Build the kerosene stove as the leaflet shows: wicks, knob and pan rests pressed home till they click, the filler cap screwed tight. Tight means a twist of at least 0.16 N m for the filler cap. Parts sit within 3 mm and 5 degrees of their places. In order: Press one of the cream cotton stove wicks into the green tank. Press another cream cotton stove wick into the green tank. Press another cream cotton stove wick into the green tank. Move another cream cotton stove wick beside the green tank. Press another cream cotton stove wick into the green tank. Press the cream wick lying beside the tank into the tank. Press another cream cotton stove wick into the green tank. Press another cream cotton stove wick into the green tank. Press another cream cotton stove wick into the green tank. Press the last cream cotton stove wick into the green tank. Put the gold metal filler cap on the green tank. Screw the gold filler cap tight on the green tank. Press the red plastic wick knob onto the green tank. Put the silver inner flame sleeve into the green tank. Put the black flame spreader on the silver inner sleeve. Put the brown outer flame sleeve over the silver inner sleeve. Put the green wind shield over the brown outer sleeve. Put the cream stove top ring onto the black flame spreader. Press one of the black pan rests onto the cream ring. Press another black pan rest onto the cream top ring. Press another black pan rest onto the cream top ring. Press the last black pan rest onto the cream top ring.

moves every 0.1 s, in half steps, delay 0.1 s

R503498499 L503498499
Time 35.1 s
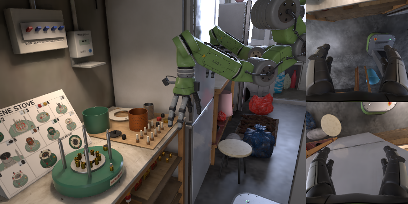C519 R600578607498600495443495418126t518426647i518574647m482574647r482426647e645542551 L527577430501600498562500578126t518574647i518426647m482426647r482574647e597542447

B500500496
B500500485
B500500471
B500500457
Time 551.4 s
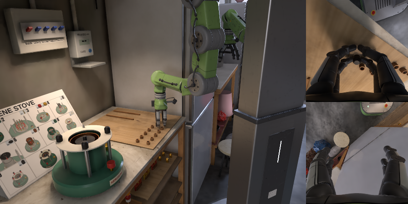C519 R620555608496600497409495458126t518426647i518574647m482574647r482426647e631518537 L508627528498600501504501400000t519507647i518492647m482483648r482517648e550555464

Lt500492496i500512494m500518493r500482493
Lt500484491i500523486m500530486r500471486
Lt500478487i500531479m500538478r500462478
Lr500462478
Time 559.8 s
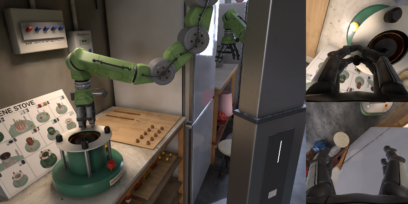C519 R620555608496600497409495458126t518426647i518574647m482574647r482426647e631518537 L433589448497600500504500400000t519505645i518495645m482485647r482514647e507541462

L503502499
L504500498
L504498498
hold
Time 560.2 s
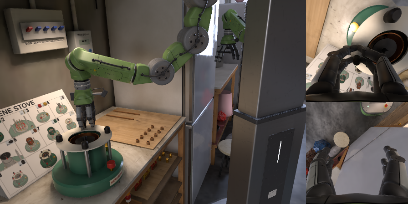C519 R620555608496600497409495458126t518426647i518574647m482574647r482426647e631518537 L433589448498600501504501400000t519505645i518495645m482485647r482514647e507541462

hold
hold
hold
L503498499
L503496499
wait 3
L503494499
hold
hold
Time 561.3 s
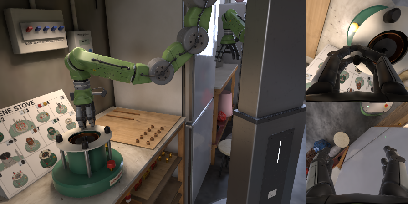C519 R620555608496600497409495458126t518426647i518574647m482574647r482426647e631518537 L433588448498600501504501400000t519505645i518495645m482485647r482515647e507540462

hold
L501494498
hold
hold
L503496499
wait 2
Lt500483490i500525484m500533482r500467482
Lt500499497i500508494m500516492r500484492
Lt500516501i500485501m500495499r500505499
Lt500518501i500477502m500487499r500513499
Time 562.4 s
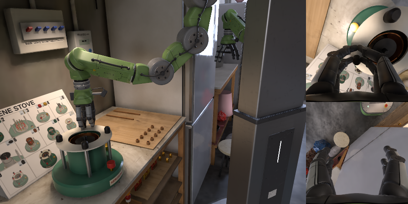C519 R620555608496600497409495458126t518426647i518574647m482574647r482426647e631518537 L433588448498600501504501400000t519510645i518494644m482484647r482516647e507540462

Lt500518502m500486500r500514500
Lt500510501
Lm500497500r500504500
hold
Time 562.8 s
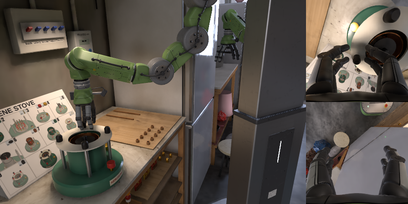C519 R620555608496600497409495458126t518426647i518574647m482574647r482426647e631518537 L433588448498600501504501400039t519528647i518473646m482471646r482529646e507540462

Lm500501500r500499500
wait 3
L503490499
L503480499
L501476498
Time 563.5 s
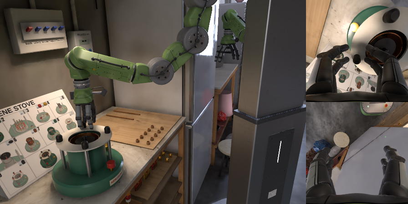C519 R620555608496600497409495458126t518426647i518574647m482574647r482426647e631518537 L433586448498600500504501400039t519528647i518473646m482472646r482528646e507540461

L504476500
L508462509
L517448523
L529462546
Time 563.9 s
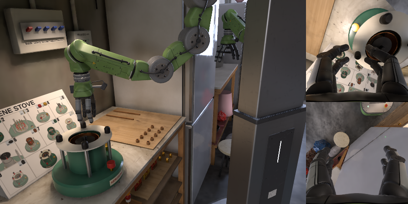C519 R620555608496600497409495458126t518426647i518574647m482574647r482426647e631518537 L435579451497600500504501400039t519528647i518473646m482472646r482528646e507538462

L541488569
L544504580
L544508580
L543514578
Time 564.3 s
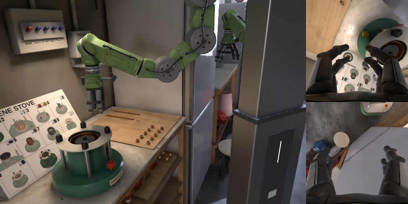C519 R620555608496600497409495458126t518426647i518574647m482574647r482426647e631518537 L442578464497600500504500400039t519528647i518473646m482472646r482528646e513540467

L542520575
L541524574
L539526573
L541528574
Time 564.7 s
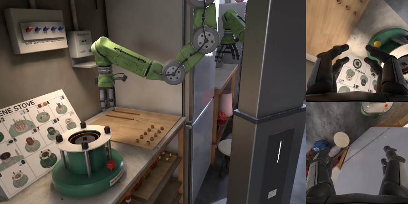C519 R620555608496600497409495458126t518426647i518574647m482574647r482426647e631518537 L452583483498600500504500400039t519528647i518473646m482472646r482528646e523545472

L541528574
L536524566
L530520556
L522514538
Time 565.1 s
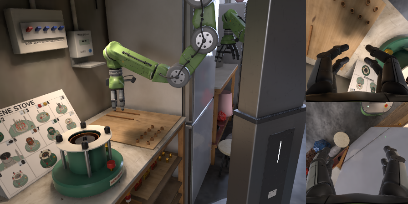C519 R620555608496600497409495458126t518426647i518574647m482574647r482426647e631518537 L459588498498600500504500400039t519528647i518473646m482472646r482528646e528548475

L517510523
L510504510
Le502484501
hold
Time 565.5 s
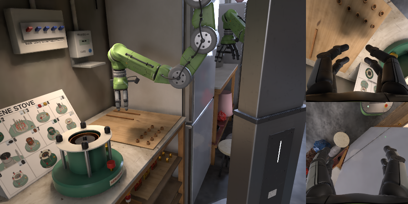C519 R620555608496600497409495458126t518426647i518574647m482574647r482426647e631518537 L461590501498600500504500400039t519528647i518473646m482472646r482528646e530549475

hold
Le497492501
hold
hold
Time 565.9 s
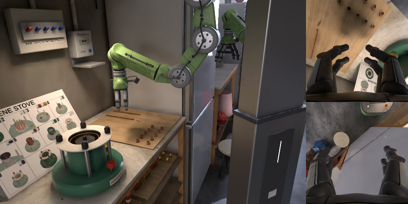C519 R620555608496600497409495458126t518426647i518574647m482574647r482426647e631518537 L461590501498600500504501400039t519528647i518473646m482472646r482528646e530548475

L501498498
hold
hold
hold
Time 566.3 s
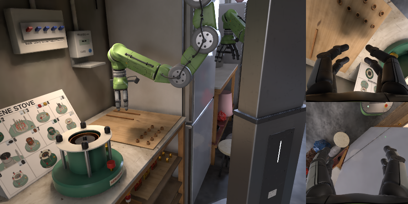C519 R620555608496600497409495458126t518426647i518574647m482574647r482426647e631518537 L461590501498600501504501400039t519528647i518473646m482472646r482528646e530548475

hold
hold
hold
hold
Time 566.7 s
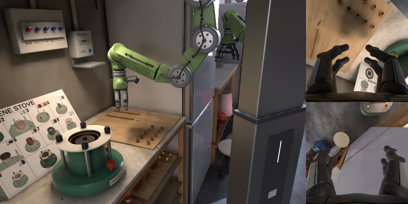C519 R620555608496600497409495458126t518426647i518574647m482574647r482426647e631518537 L461590501498600501504501400039t519528647i518473646m482472646r482528646e530548475

done
